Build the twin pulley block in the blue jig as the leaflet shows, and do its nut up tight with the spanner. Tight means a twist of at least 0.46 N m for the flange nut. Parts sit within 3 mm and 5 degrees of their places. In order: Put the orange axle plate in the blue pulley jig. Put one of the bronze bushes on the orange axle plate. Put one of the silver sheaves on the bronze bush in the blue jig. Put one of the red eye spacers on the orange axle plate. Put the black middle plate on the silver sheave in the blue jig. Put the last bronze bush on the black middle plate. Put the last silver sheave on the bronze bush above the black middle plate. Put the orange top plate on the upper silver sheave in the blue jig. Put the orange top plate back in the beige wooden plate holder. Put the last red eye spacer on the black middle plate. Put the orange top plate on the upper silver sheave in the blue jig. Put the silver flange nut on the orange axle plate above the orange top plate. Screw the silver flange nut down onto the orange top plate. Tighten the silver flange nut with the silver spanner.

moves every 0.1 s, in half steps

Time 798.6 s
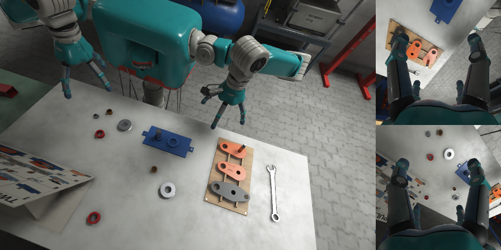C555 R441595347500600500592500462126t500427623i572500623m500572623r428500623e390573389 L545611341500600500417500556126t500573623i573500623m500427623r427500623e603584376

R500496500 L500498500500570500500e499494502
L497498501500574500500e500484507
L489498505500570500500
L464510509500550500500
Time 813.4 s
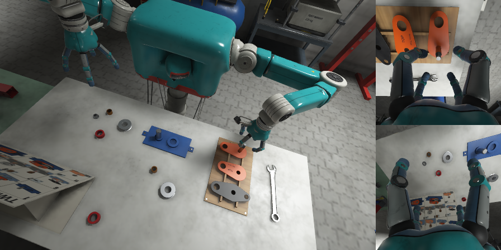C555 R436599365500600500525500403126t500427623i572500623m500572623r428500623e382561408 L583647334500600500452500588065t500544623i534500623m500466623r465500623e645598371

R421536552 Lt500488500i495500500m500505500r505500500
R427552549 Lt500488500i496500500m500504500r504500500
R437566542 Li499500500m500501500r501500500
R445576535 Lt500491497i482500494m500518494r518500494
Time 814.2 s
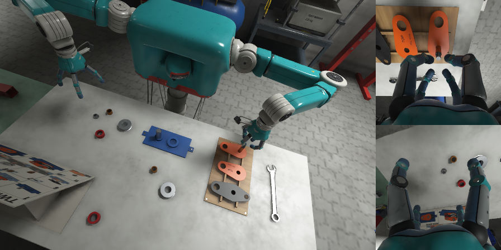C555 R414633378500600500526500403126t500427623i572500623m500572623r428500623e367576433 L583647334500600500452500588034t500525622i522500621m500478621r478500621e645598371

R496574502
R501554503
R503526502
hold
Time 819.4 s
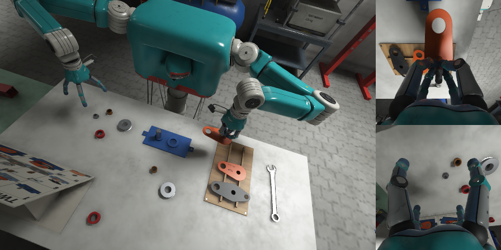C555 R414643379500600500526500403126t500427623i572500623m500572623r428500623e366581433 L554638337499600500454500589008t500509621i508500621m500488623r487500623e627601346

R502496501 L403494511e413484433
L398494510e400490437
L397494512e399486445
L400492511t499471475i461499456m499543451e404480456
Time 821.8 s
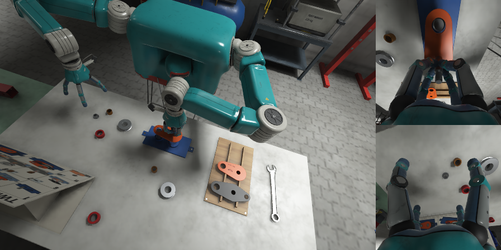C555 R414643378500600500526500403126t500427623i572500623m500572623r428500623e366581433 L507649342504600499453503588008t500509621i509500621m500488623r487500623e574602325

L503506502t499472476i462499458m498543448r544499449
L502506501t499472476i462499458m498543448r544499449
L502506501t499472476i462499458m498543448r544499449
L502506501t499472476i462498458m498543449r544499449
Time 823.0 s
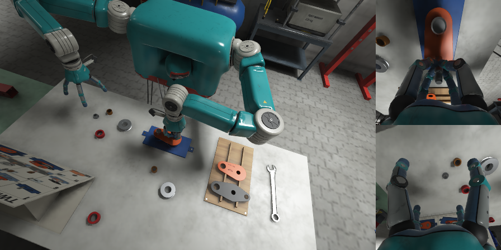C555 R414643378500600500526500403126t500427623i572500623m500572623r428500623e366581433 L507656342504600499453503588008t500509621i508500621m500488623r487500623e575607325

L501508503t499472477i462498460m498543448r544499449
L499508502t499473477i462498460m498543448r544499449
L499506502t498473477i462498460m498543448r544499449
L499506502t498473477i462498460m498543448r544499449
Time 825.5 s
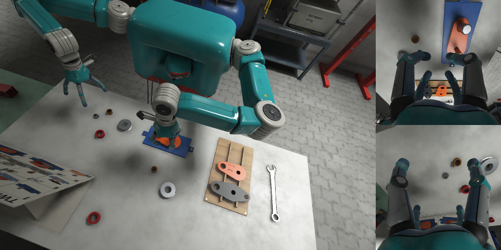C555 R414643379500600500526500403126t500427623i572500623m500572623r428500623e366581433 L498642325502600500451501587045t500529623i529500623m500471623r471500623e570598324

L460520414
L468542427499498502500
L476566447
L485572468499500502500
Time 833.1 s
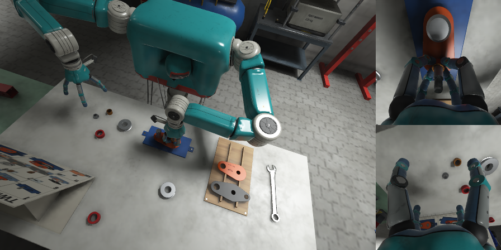C555 R414643379500600500526500403126t500427623i572500623m500572623r428500623e366581433 L507667342499600499454500589018t500515622i516500622m500484622r484500623e578614326

Li489499495r512499494
Li489499495r512499494
R502496501500496500500t500504500i496500500m500496500r504500500 Lt500494497i491499496m500510496r509499496
R506494499500474500500t500512500i488500500m500488500r512500500 L500494500t500498499i497500499m500503499r503500499
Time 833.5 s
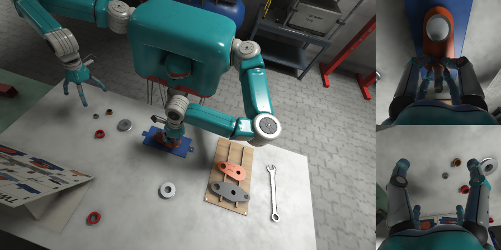C555 R414643379500600500527500404126t500428623i572500623m500572623r428500623e366581433 L507667342499600499454500589019t500515622i516500622m500484622r484500623e578614326

R512492496500450500500 L500488500t500501500i501500500m500499500r499500500
R516492494500430500500t500510499i490500499m500490499r510500499 L500474500t500502500i502500500m500498500r498500500
R517494492500418500500t500507499i490500499m500490499r510500499 L500456500t500503500i503500500m500497500r497500500
R517496492500414500500t500506500i489500500m500489500r511500500e504500481 L502430501t500504500i504500500m500496500r496500500
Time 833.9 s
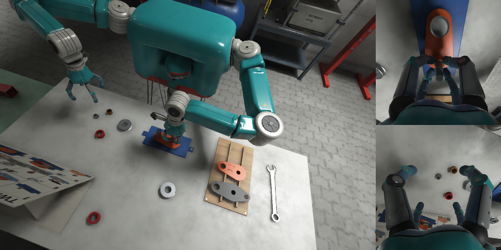C555 R418642377500600500575500434100t500443623i556500623m500556623r444500623e366582429 L507660341499600499454500589024t500519623i518500623m500481623r481500623e578611326

R517496492500414500500t500505500i495500500m500495500r505500500 L503408502t500510500i510500500m500491500r490500500
R516494494500414500500t500505500i494500500m500494500r506500500 L516400499500502500500m500491500
R515494496500414500500t500507500i496500500m500496500r504500500 L532404495501506498500i507500500
R515494496500414500500t500501501i491500500m500491500r509500500 L564432488501508498500r497500500
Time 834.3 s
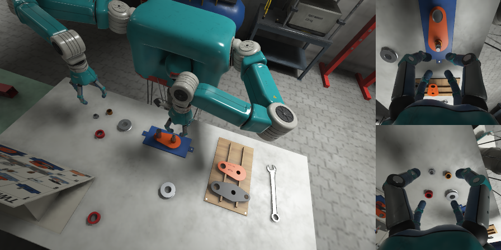C555 R421642376500600500600500493086t500450623i549500623m500549623r451500623e367583425 L512640341499600499457500590042t500528623i527500623m500473623r472500623e581599325

R515496496500414500500t500517499i470500494m500470494r530500494 L590462482500510500500
R515496496500414500500t500502500i499500500m500499500r501500500 L605486478500510500500
R513494495500414500500i506500500m500506500e506498485 L609498475501510498500i501500500
R513496495500412500500i515500502m500515502r485500502 L609500475501510498500
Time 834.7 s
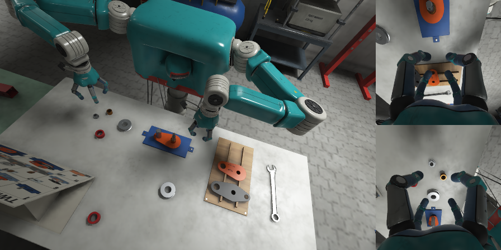C555 R423641375500600500583500556076t500454623i543500623m500543623r457500623e368584421 L535638335500600500464500593043t500528623i528500623m500472623r472500623e604596331

R513496495498412499500 L607496474500512500500
R512496496498414499500 L606494476500512500500
R514496497500414500500 L604496479500510500500
R514496497500414500500 L601496480500508500500
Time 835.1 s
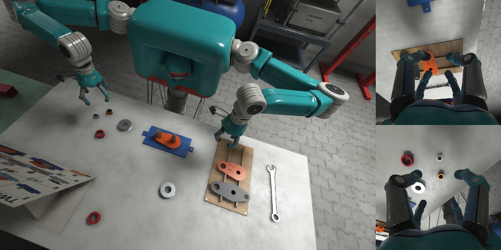C555 R426641374500600500531500595082t500452623i547500623m500547623r453500623e369585418 L558638330499600500472500596043t500528623i528500623m500472623r472500623e627592346

R512496496500412500500 L593500481501508498500
R512498496499412502500e506500485 L561518489501506498500
R512498496500414500500 L528534495498504499500
R512496496500414500500 L510524500
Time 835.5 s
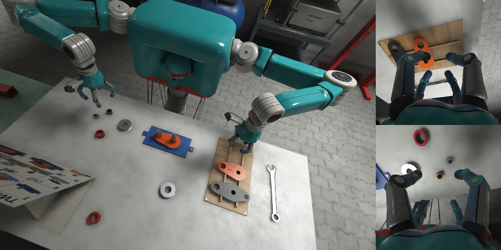C555 R428641372500600500466500594082t500452623i547500623m500547623r453500623e370586415 L570643328500600500475500597043t500528623i528500623m500472623r472500623e636588357

R511498495500418500500 L502506501
R508496498500444500500
R506496499500472500500
R503496499498484499500
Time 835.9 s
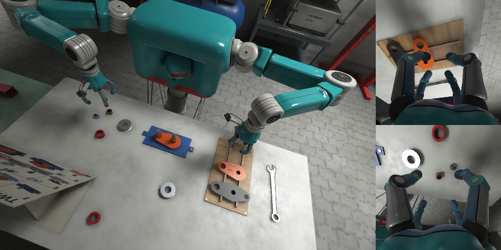C555 R430641371500600500435500576082t500452623i547500623m500547623r453500623e371588412 L570643328500600500475500597043t500528623i528500623m500472623r472500623e636588358

R500496500498486499500
R500496500500486500500
R503498499500488500500
R503498499500488500500
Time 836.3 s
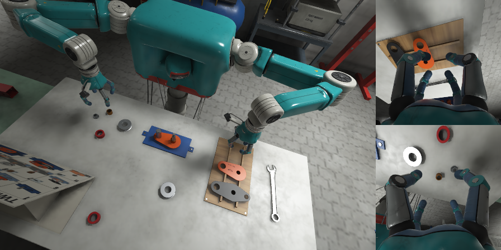C555 R430641371500600500427501569082t500452623i547500623m500547623r453500623e371588412 L570643328500600500475500597043t500528623i528500623m500472623r472500623e636588358

R502496501500486500500
R502496501500486500500
R506498499501484503500e502514489
R511498498501480503500e511578474
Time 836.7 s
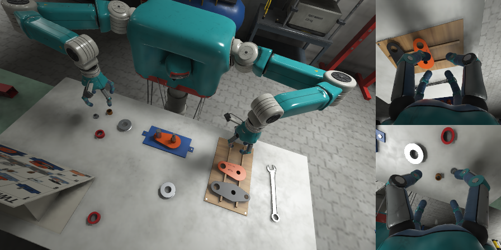C555 R431641371499600500419499559082t500452623i547500623m500547623r453500623e371590411 L570643328500600500475500597043t500528623i528500623m500472623r472500623e636588358

R506496499500484500500e516644472
R496496502e529664479
R495498504e526604486
Re511534495
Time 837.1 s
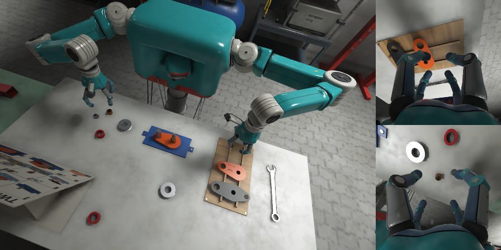C555 R431641371500600500417500555082t500452623i547500623m500547623r453500623e376617406 L570643328500600500475500597043t500528623i528500623m500472623r472500623e636588358

hold
R501496503500500500500
hold
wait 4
R501494503
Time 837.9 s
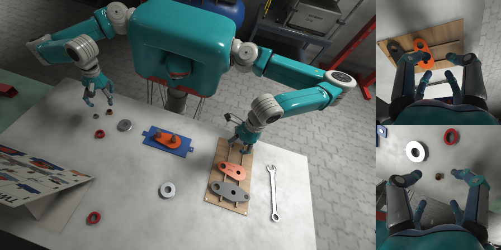C555 R431641371500600500417500555082t500452623i547500623m500547623r453500623e376618406 L570643328500600500475500597043t500528623i528500623m500472623r472500623e636588358

hold
hold
hold
R506496499500522500500e497480498
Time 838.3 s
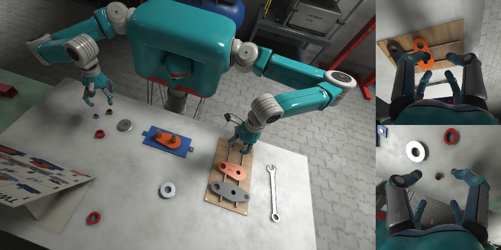C555 R431641371500600500418500557082t500452623i547500623m500547623r453500623e376618406 L570643328500600500475500597043t500528623i528500623m500472623r472500623e636588358

R511496495500546500500e489454498
R512496494500566500500e484434501
R512496496500576500500e485422504
R512496496498582499500e491430503
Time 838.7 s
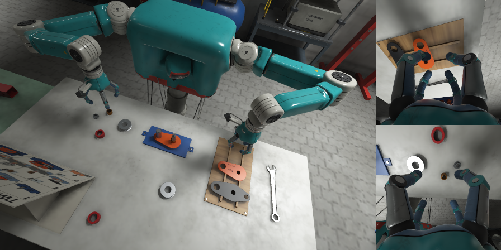C555 R434641370500600500456500590082t500452623i547500623m500547623r453500623e374604406 L570643328500600500475500597043t500528623i528500623m500472623r472500623e636588358

R512496496498582499500e501460496
R517496492500580500500e509486484
R526498486500570500500
R550512476500542500500
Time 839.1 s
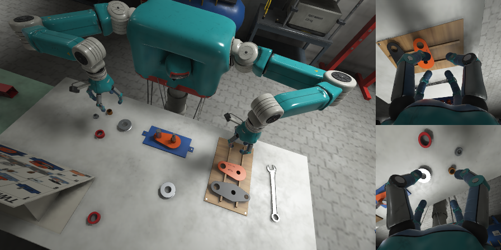C555 R439641368500600500510500600082t500452623i547500623m500547623r453500623e376599403 L570643328500600499475500597043t500528623i528500623m500472623r472500623e636588358

R571530467500516500500
R567554466
R549572475
R524568490
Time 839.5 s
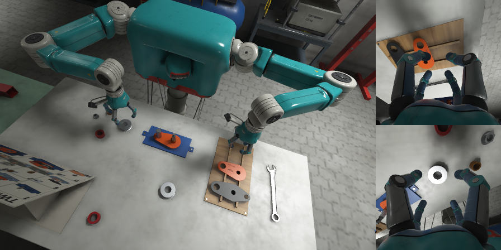C555 R452655361500600500513500599082t500452623i547500623m500547623r453500623e386607391 L570643328500600500475500597043t500528623i528500623m500472623r472500623e636588358

R508552498
R502526501
hold
hold
hold
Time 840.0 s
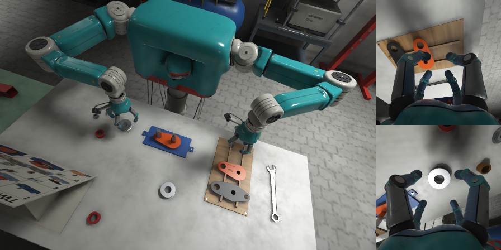C555 R452660361500600500513500599082t500452623i547500623m500547623r453500623e387611391 L570643328500600500475500597043t500528623i528500623m500472623r472500623e636588358

hold
R496508502
R493520503
R493526503
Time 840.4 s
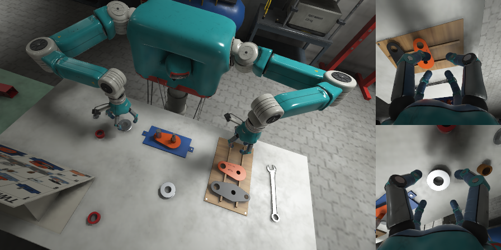C555 R451663361500600500513500599082t500452623i547500623m500547623r453500623e386613392 L570643328500600500475500597043t500528623i528500623m500472623r472500623e636588358

R496526502
R499530502
R499532502
R501526503
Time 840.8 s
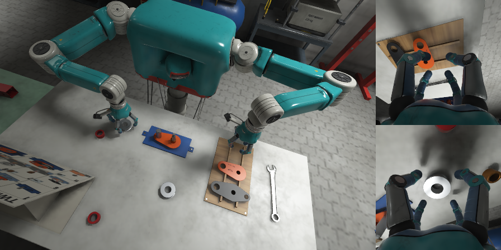C555 R450670361500600500513500599082t500452623i547500623m500547623r453500623e386617393 L570643328500600500475500597043t500528623i528500623m500472623r472500623e636588358

R502518501
R502508501
R502500501
hold
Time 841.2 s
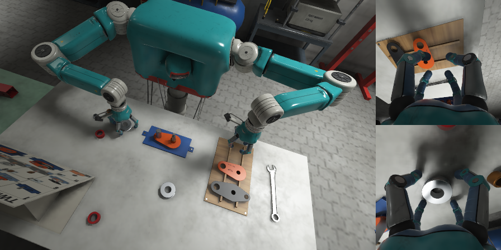C555 R451673361500600500513500599082t500452623i547500623m500547623r453500623e387618393 L570643328500600500475500597043t500528623i528500623m500472623r472500623e636588358

hold
Rt500504500i496500500m500496500r504500500
Rt500512500i488500500m500488500r512500500
Rt500512500m500488500r512500500
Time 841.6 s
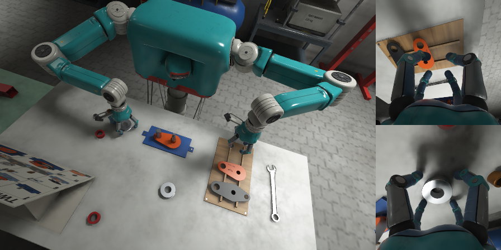C555 R451673361500600500513500599079t500454623i546500623m500546623r454500623e387618393 L570643328500600500475500597043t500528623i528500623m500472623r472500623e636588358

Rt500512500i488500500m500488500r512500500
Rt500509500i491500500m500491500r509500500
Rt500505499i493500499m500493499r507500499
Rt500508497i488500496m500488496r512500496
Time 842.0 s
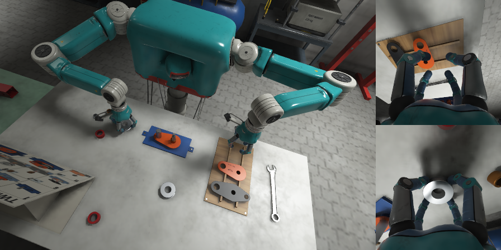C555 R451673361500600500513500599051t500468623i532500623m500532623r468500623e387618393 L570643328500600500475500597043t500528623i528500623m500472623r472500623e636588358

Rt500514495i480500493m500480493r520500493
Rm500480493
hold
hold
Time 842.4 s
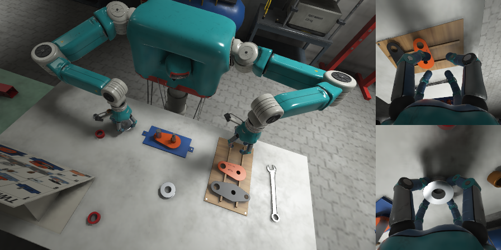C555 R451673361500600500513500599047t500470622i530500622m500530622r470500622e387618393 L570643328500600500475500597043t500528623i528500623m500472623r472500623e636588358

R499472502
R500444500
R506420499500510500500 L502496501
R514406497500522500500
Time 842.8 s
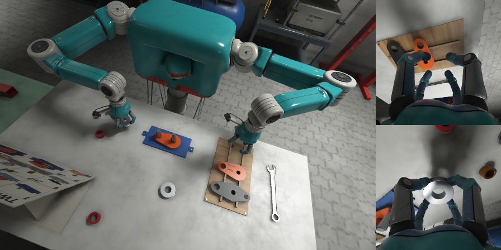C555 R451663361500600500516500599046t500470622i530500622m500530622r470500622e386613392 L570643328500600500475500597043t500528623i528500623m500472623r472500623e636588358

R531406490500530500500
R550416483500534500500
R566436478500536500500
R574456473500536500500e561450450
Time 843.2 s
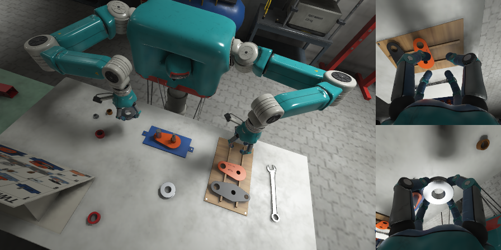C555 R461646358500600500540501592046t500470622i530500622m500530622r470500622e395604383 L570643328500600500475500597043t500528623i528500623m500472623r472500623e636588358

R580474472500536500500e566452453
R581486473500536500500
R585492476500536500500
R586492474498538499500
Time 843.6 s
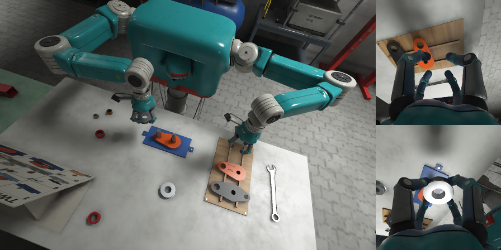C555 R479643352499600500564500577046t500470622i530500622m500530622r470500622e411597373 L570643328500600500475500597043t500528623i528500623m500472623r472500623e636588358

R588494471498538499500
R589498469498536499500
R589500469500532500500
R582506472500528500500
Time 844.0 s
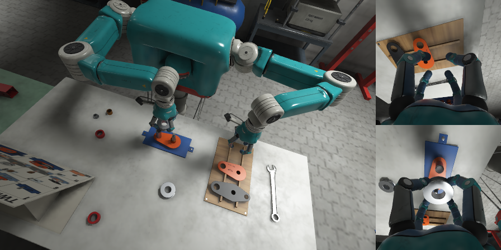C555 R499643345499600500582500557046t500470622i530500622m500530622r470500622e431596368 L570643328500600500475500597043t500528623i528500623m500472623r472500623e636588358

R557522481498522499500
R528534490498514499500
R508524498
R502506501
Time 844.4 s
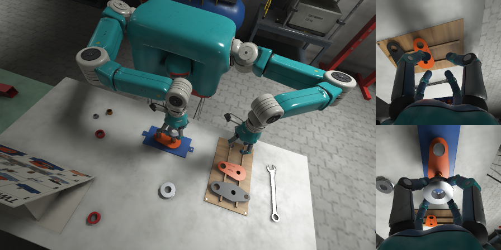C555 R507649342500600500588500547046t500470622i530500622m500530622r470500622e440599367 L570643328500600500475500597043t500528623i528500623m500472623r472500623e636588358

R502498504
hold
hold
hold
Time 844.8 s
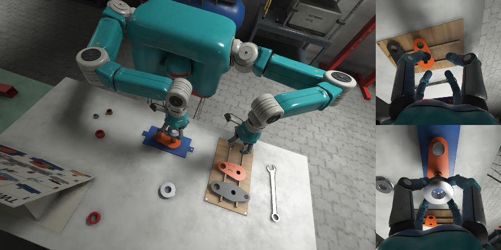C555 R508649342500600500588500547046t500470622i530500622m500530622r470500622e440600367 L570643328500600500475500597043t500528623i528500623m500472623r472500623e636588358

R501502503
R501508506
R501510506
R501512503
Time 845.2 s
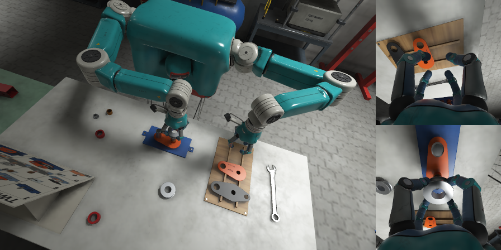C555 R508651343500600500588500548046t500470622i530500622m500530622r470500622e440601368 L570643328500600500475500597043t500528623i528500623m500472623r472500623e636588358

R499512502
R499514502
R500518500
R502522501
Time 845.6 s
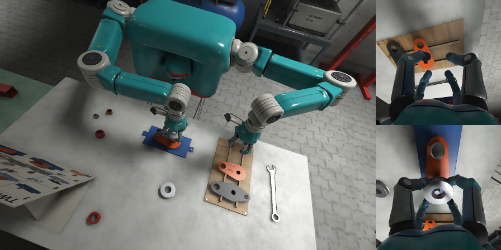C555 R507655343500600500588500548046t500470622i530500622m500530622r470500622e439603368 L570643328500600500475500597043t500528623i528500623m500472623r472500623e636588358

R501524503
R501524503
R501522503
R501522503
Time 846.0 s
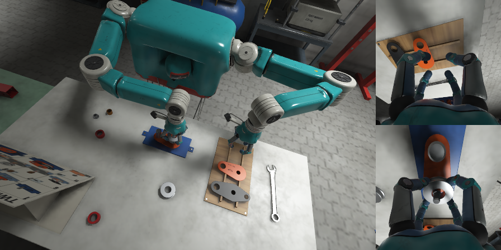C555 R508661343500600500588500548046t500470622i530500622m500530622r470500622e440607368 L570643328500600500475500597043t500528623i528500623m500472623r472500623e636588358

R500524500
R500522500
R500524500e502508501
R500526500
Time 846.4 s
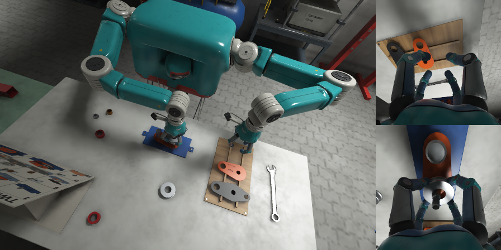C555 R508664343500600499588501548046t500471622i530500622m500530622r471500622e440607368 L570643329500600499475501597043t500528623i528500623m500472623r472500623e636588358

R498526499
R498528499
hold
hold
